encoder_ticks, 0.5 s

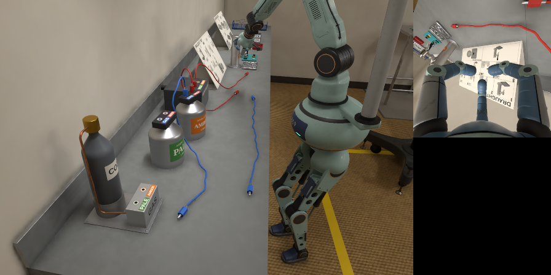R joints 59 22 115 -70 13 -8, 238 -538 1061, 6 -64 -77, 97 23 -11, 25, tips 0 -20 133, 18 10 133, -17 10 132. Torso joints 316. Base. Camera 687 1077 1516, -13 -84 -53, -99 15 1
2724,2297,3354,1254,2199,1952,25,0,-20,133,18,10,133,-17,10,132,316,0,0,2048

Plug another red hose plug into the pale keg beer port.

2794,2539,3075,1438,2330,1389,24,0,-20,133,18,10,133,-18,10,133,316,0,0,2048
